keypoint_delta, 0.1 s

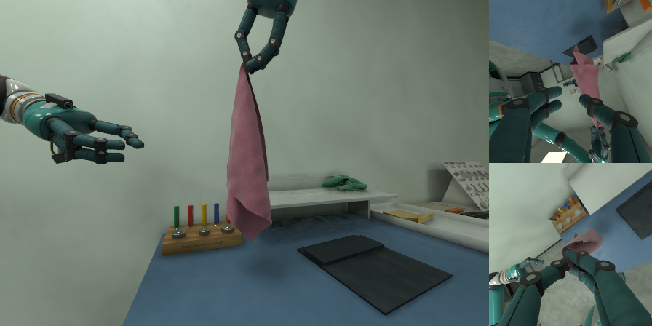R 14 -197 323, -32 91 28, 90 38 -21, 0, tips 0 -5 146, 12 -1 146, -12 2 147. L -210 -29 286, 93 37 2, 13 -37 92, 25, tips 0 22 145, 12 -20 146, -12 -21 146. Base. Head 0 0. Camera 1105, 0 0 100, 100 0 0

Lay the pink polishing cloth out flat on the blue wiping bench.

R498495499508503500510501505t500516491i500490495m500487493 L501518498505483505508482495t500500500i500500500m500500500 B500500500
